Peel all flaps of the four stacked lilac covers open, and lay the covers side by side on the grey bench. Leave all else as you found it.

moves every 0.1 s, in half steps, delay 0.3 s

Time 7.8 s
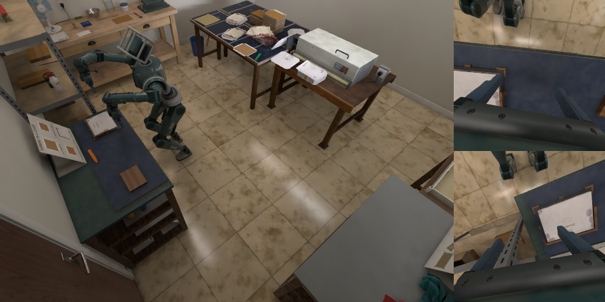C553 R239781616501600501549501413110e237753686 L305804548496600500550502414110e379744549

hold
B498502501
B494507504
B488514508
B481521512
B476527516
B473530518
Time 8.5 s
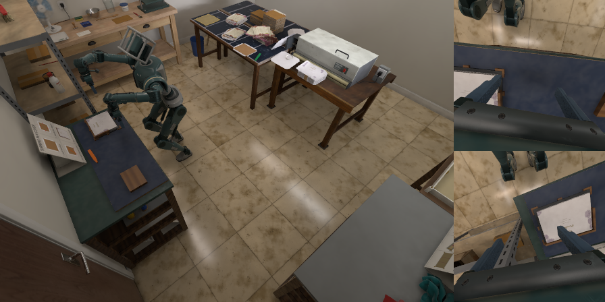C553 R243782614501600501550500414110e240753684 L310804547497600500551502414110e384744549

B471532519
B470533520
B471532519
B474530518
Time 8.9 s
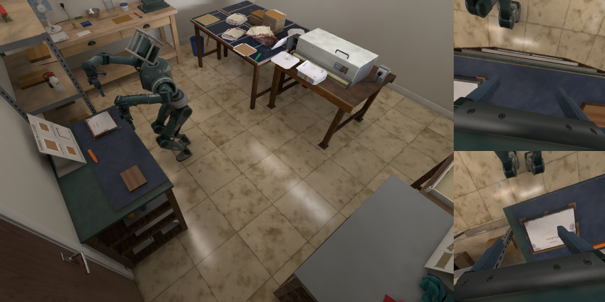C553 R263781603501600501555500416110e256753673 L333804540497600500556502417110e407744546

B477526515
B482520512
B488514508
B494507504
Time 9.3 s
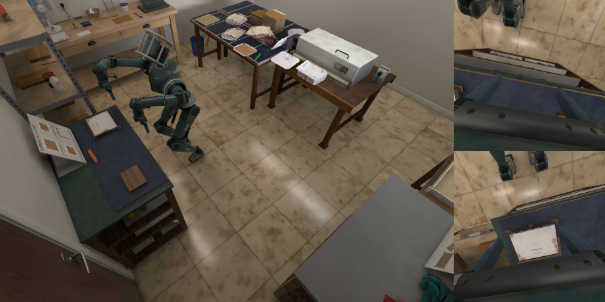C553 R284781594501600501559501419110e273753663 L357804534496600500560502420110e431744544

hold
hold
hold
hold
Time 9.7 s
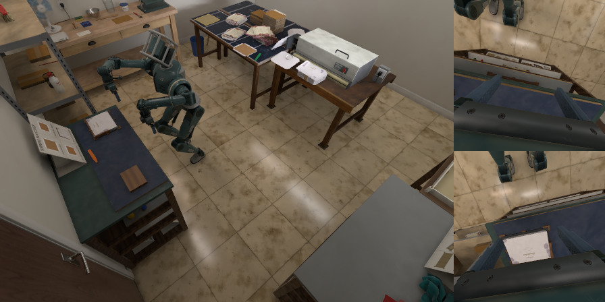C553 R290781591501600501560501420110e278753660 L365804533496600500562502421110e438744544

hold
hold
L503500497500498500500
L507498496501496501500
L513496493500494503500
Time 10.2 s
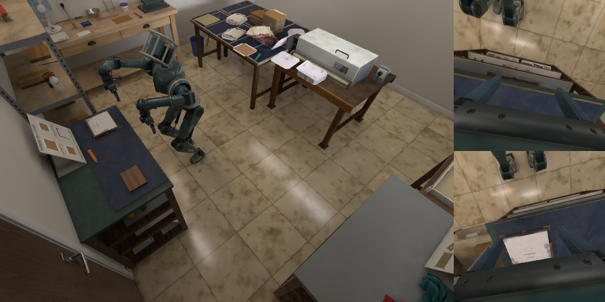C553 R290781592501600501560501420110e278753661 L364804533496600500561502421110e437744544

L517496489500490503500e521506505
L521498488503488503500e523508506
L524498488503488503500e528514506
L528500486504486504500e532522505
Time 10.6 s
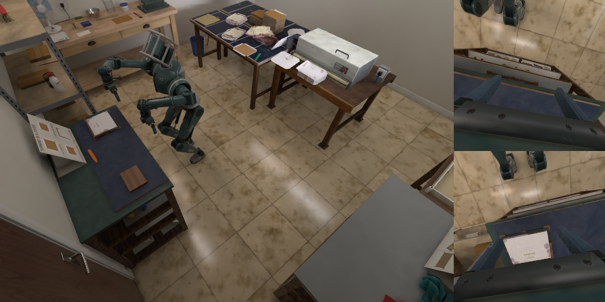C553 R290781591501600501560500420110e278753661 L366803532495600500564503423110e439745544

L528500486506484506500e532524505
L530502488506482506500e537528506
L530506490507482507500e537534506
L527510493508482509500e532538505
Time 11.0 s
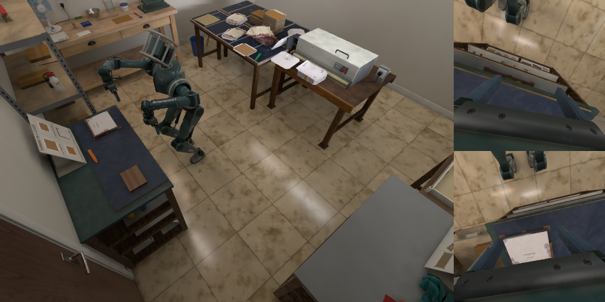C553 R290781592501600501560500420110e278753661 L371803529492600501571506429110e445748546

L524514496510484507500e531544503
L518516502513486507500e524552499
L510518504513488507500e520554497
L503520509514488509500e511558494
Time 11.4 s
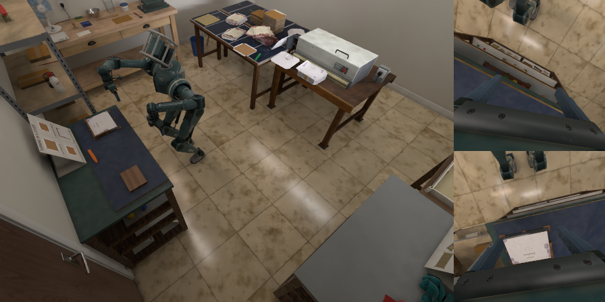C553 R290781592501600501560500420110e278753661 L378804528485599506580516442110e455758547

L494522514515492507500e503556492
L486520520515496507500e496558487
L477520522514498506500
L467516526513502507500e475560480
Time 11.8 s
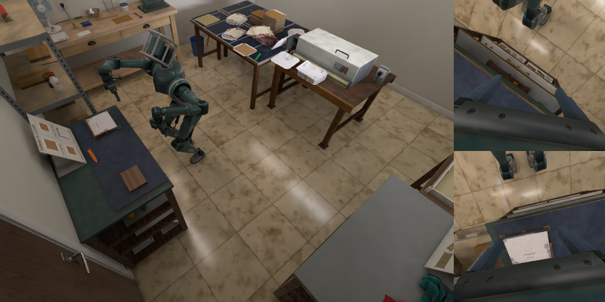C553 R290781592501600501560500420110e278753661 L379808529479597513583525450110e458768546

L461514532513506504500e466554477
L456506535510508504500e459546478
L451500536507512502500e451534475
L450498538504514499500e445524475
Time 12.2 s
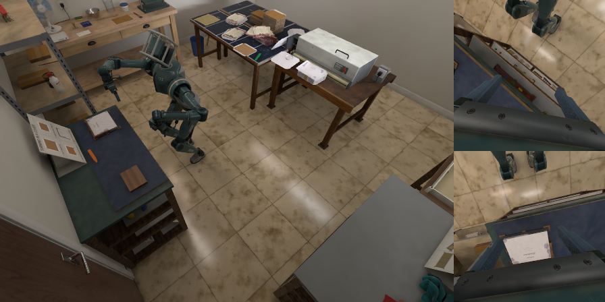C553 R290781591501600501560501420110e278753661 L373812534473593524582536455110e453783542

L447492538501514499500e437518475
L449490539499516499500e432510477
L453486540494516497500e435498479
L457482539492516497500e435488482
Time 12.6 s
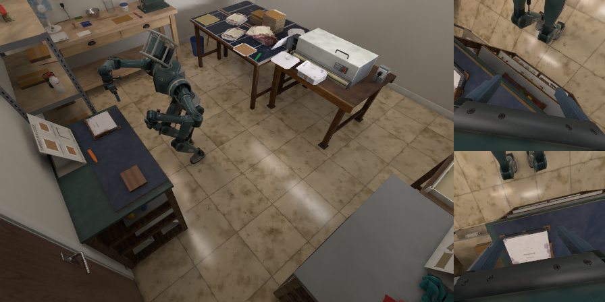C553 R290781591501600501560501420110e278753661 L363812542475592531577538449110e440789536

L460480536490516496500e435482485
L463480533487516493500e437476486
L468478531485514493500e445468489
L473478527483512494500e446466494
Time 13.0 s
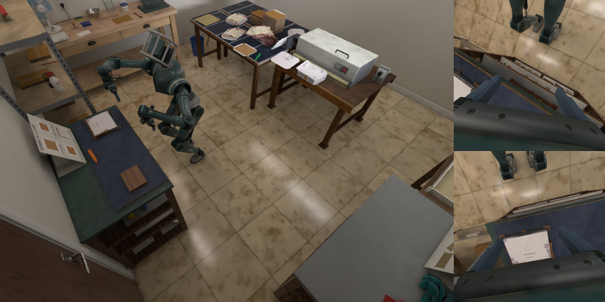C553 R290781591501600501560501420110e278753661 L354810549480593530572535440110e430789533

L476478524483510494500e453466495
L480480520483508494500e459462501
L486482517483508494500e465466501
L489482514484506496500e469470502
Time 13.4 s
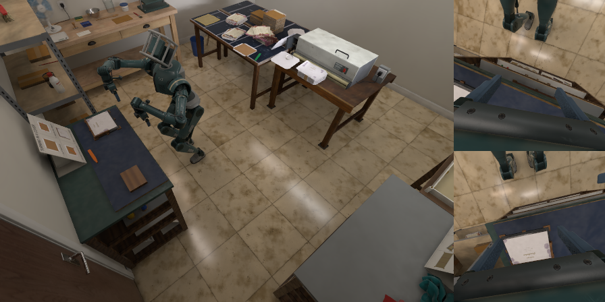C553 R290781592501600501560501420110e278753661 L346804556489597520566522428110e414780530

L489484511486504497500e473470504
L491488508487504496500e479472504
L493490507489504497500e484474504
L496492504493502498500e487482504
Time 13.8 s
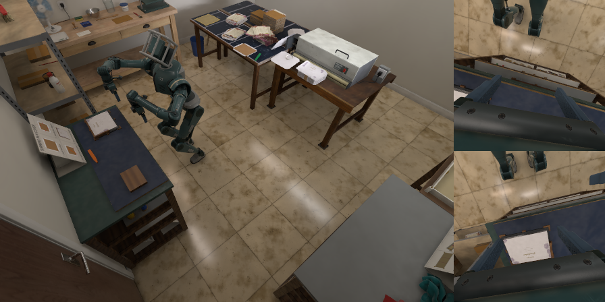C553 R290781592501600501560501420110e278753661 L342800560494600508563510423110e407773531

L497494503494500500500e491490503
L499498501497500500500e496494501
hold
L500500500
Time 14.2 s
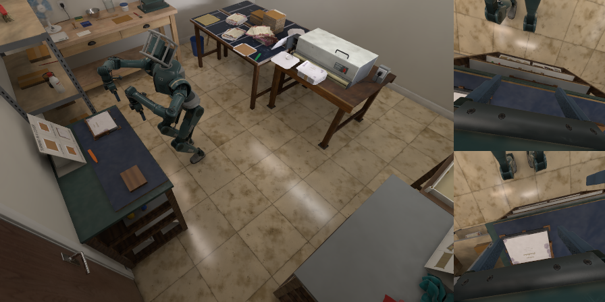C553 R290781592501600501560501420110e278753661 L341798561496600501562503421110e404769531

hold
hold
R489512500499512501494e496496510 L500498500500546500500e513476504
R477524500497524500489e494492520 L500498500500592500500e517454506
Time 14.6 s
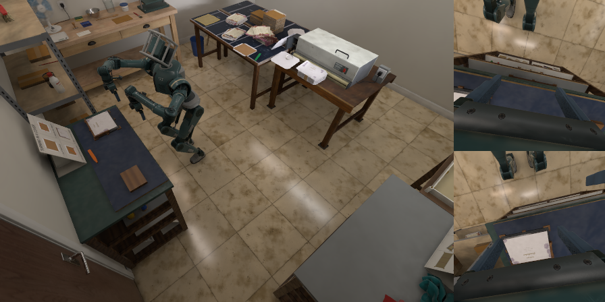C553 R290781591501600501560501420110e278753661 L341798561496600500561502421110e404769531

R473526501494528500500e491490525 L500498500500606500500
R473526501496530501494e493490524 L500500500500608500500e500498500
R475528500496530501500e491500517 L500502500500610500500
R473528498496528501495e491508514 L500502500500608500500e501492501
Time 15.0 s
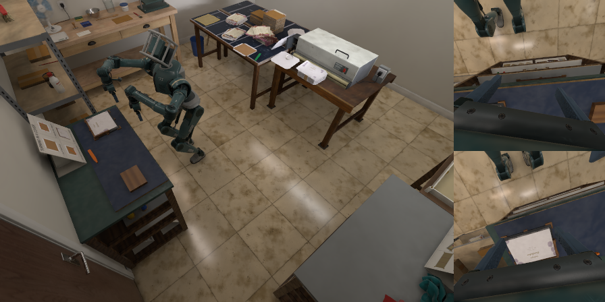C553 R286785592501600499548499413099e277752664 L341798560497600501513502401110e406763532

R472526500496528499500 L500500500500608500500
R473524501496528499494 L497500500499602501491
R473526501496528501500 L479508498497568514500
R475526503496528501494 L459516498495532527487e513512496
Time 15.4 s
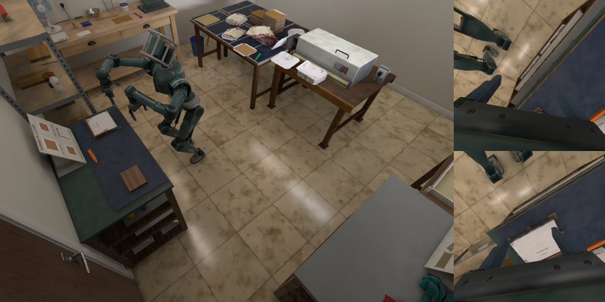C553 R281791592500600496531497405088e275752667 L340798560499600503444502417110e406763532

R475526503496530501500 L451518498497514534500
R473526504496530501495 L450520501498510535489
R472526502496528501500 L450518501498510535500
R473528501496528501494 L449516499498510535490
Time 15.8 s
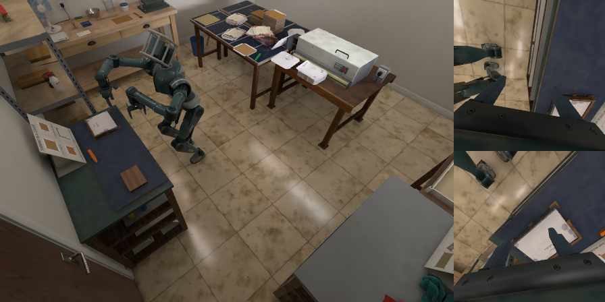C553 R274797593498600493506493400076e273755670 L332801559484599502415487449091e408766531

R473528501497528500500 L451516498497510534500
R470526501497528500495 L452518499497510534490
R472526500494528500500 L452516502498510535500
R473526501496530501494 L452516505498510535490
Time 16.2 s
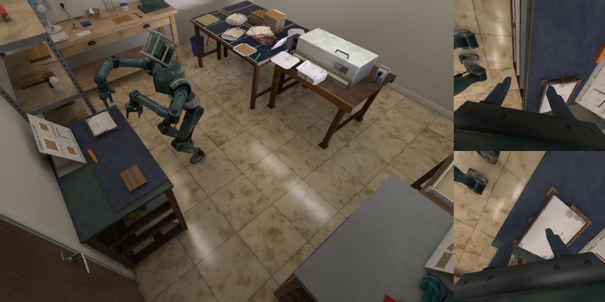C553 R269803593496600491485491402065e271758672 L321805559459591502417464457072e411772531

R475526503496528501500 L453516504498512535500
R476526504496528501496 L452516502498512535490
R476526504496528501500 L452516499497510534500
R475528503496528501500 L452516499497510534489
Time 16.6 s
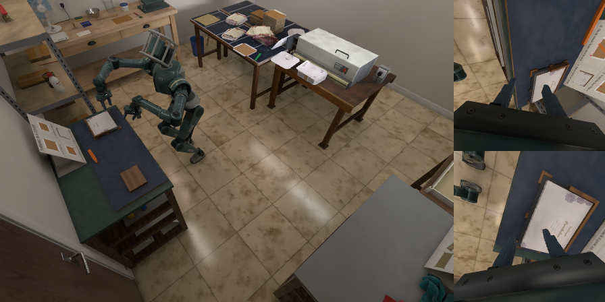C553 R263809594493599489464487408054e270761673 L310808560437578505426443464053e414778530

R475528503494530500500 L453516501500510534500
R475528503496530501500 L452516502500510534500
R476530501496528501500 L453516504498510535500
R480532500496528501500 L455516502497510534500
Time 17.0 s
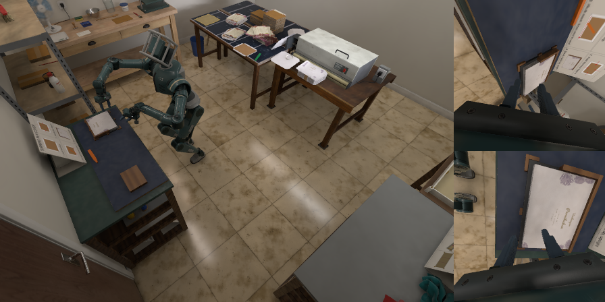C553 R258815595490599487445484418050e269763675 L300811560420559509441425471033e415785530

R486534500497528500500 L455514499497510534500
R492532500497528500500 L458512499498510533500
R497526500497520500500 L470508501498508524500
R501516501497512500500 L483504503498506516500
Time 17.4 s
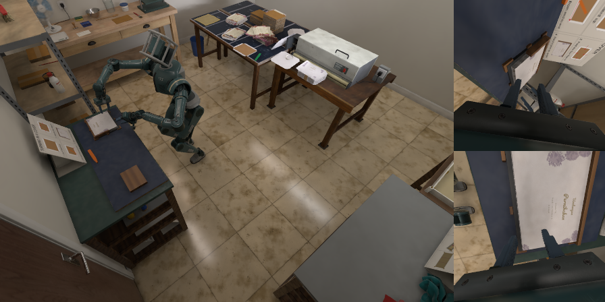C553 R254821595487598487430482431050e268766675 L290814560410541514457413476033e413792531

L492502500500502508500
R499502501 L496500499
hold
R500500500
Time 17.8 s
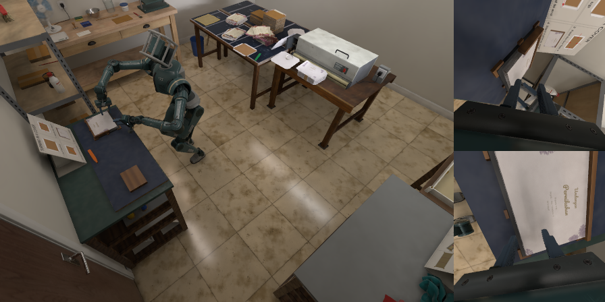C553 R254826595486598487422481441050e268768675 L285815560405526519471406480033e411800533

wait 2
R500522500
R500542500499502501500
R500540500e499510499
R500524500
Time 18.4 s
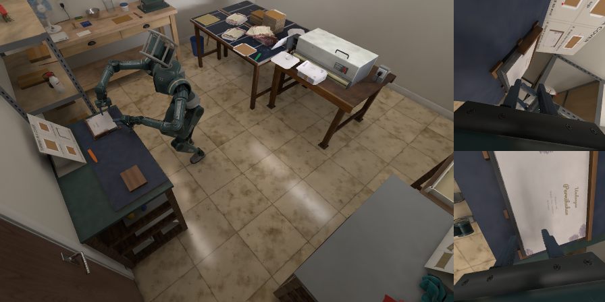C553 R253826595486598487422481441050e268768675 L284815560405525518471406480033e411800533

R500510500
R499506499
R493506496
R489506491
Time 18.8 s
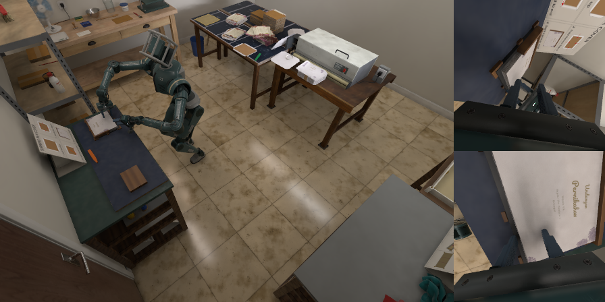C553 R253833595485598486421480442050e267770675 L284815560405525518471407479033e411800533

R486508491
R486506491
R489500494
R490492496
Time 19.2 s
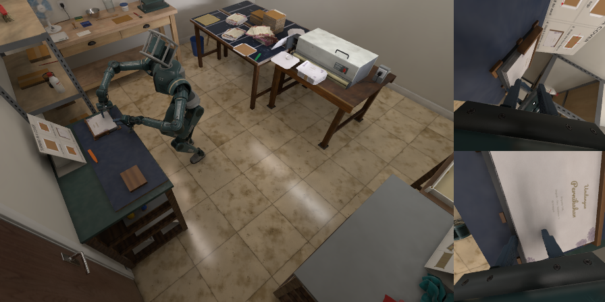C553 R252833594485598486421480442049e268771674 L285815560405525518471406480033e411800533

R490480496
R490468496 L499500501
R489462494
R487458493 L497502500
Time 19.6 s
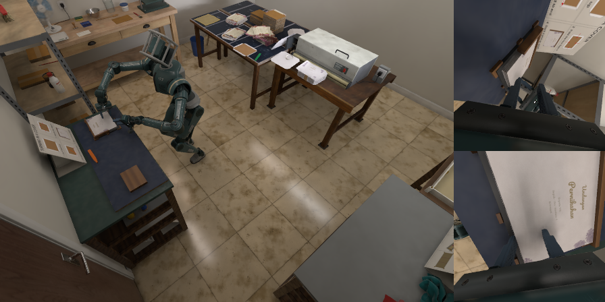C553 R252832593486598487421481441051e268771673 L285815560405525518471407479033e411800533

R486460491 L497502500
R485466493 L497502500
R485474493 L497504500
R487480493
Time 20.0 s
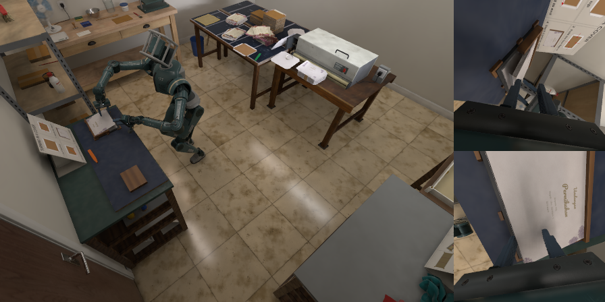C553 R251824593486598487421481441051e269767672 L284815560405525518471406480033e410801533

R489490494 L497502497
hold
hold
hold
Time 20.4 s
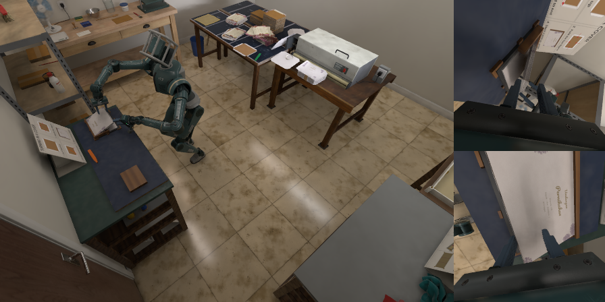C553 R250819592486598487421481441051e269765671 L284815561405525518471406480033e410801533

hold
hold
L497502500
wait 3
L475510503
L450516506499500501500
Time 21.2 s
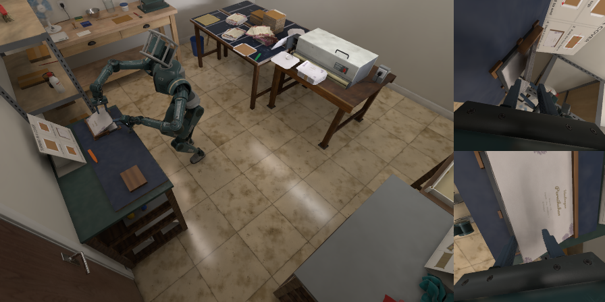C553 R250819592486598487421481441051e269765671 L284815560405525518471406480033e410801533

L443516511
L446514511
L453512509
L462510507
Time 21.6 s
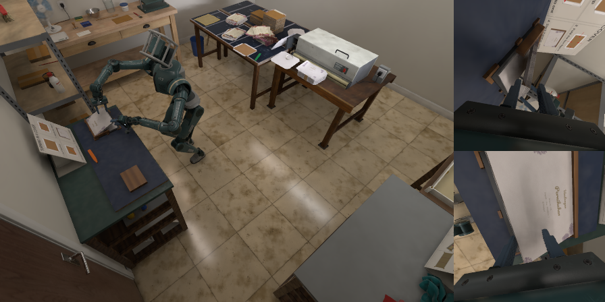C553 R250819592486598487421481441051e269765671 L277818561405525518472406480033e405803534

L480504503
hold
hold
L499502499501500499466
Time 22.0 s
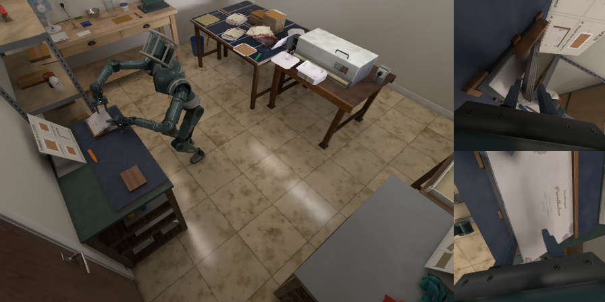C553 R250819592486598487421481441051e269765671 L268820563405525518472406480033e395805536

hold
hold
hold
hold
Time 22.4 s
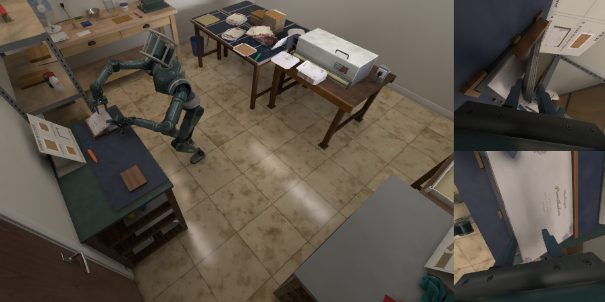C553 R250819592486598487421481441051e269765671 L268820563405525518471406480021e394805536

L499500499500500500500
hold
hold
hold
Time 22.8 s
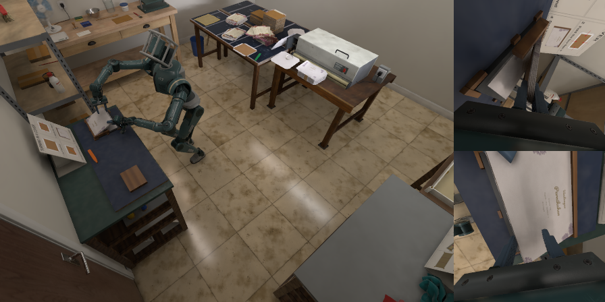C553 R250818592486598487421481441051e269765671 L268820563405525518472406480010e394805537

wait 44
R504494507
R517480517496500501500 L500496500500500500500
R518456533487500493500 L507472507493500507500
R511440545478502483503 L514444514487500515500
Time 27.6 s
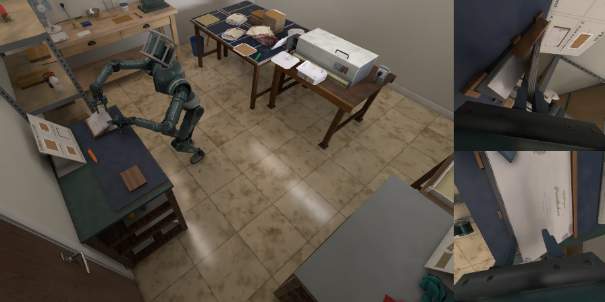C553 R250818592486598487421481441050e269765672 L268820563405525518472406480010e394805536

R506432550472502480500 L517430517487500521500
R508430548472502480496 L517430514487500521500
R505430548473502478500 L518432513488500520500
R504430550472502477500 L518432513487500521500
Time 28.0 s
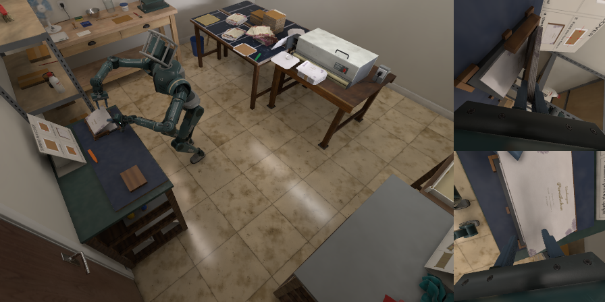C553 R252809600493597476419480445053e266763688 L270812565403520516478404486010e397807537

R504430550471502478500 L518432516487502521500
R504432550472502480500 L518436516496500518500
R504432550473500478500e512504569 L511458511537500506500
R504432550473500478500 L503486506579500493500
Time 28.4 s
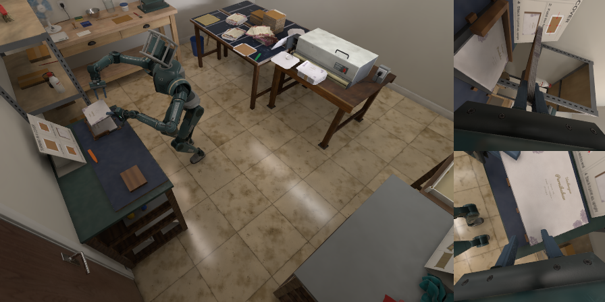C553 R254794610508589456415483450047e265764705 L274797568401508515491400496010e399808536

R505424540472502480503 L497498500599500487500
R512418527471502478500 L499500501603500489500
R514410511472502477496 L500498500603498489500
R514408500473502478494 L500498500602500487500
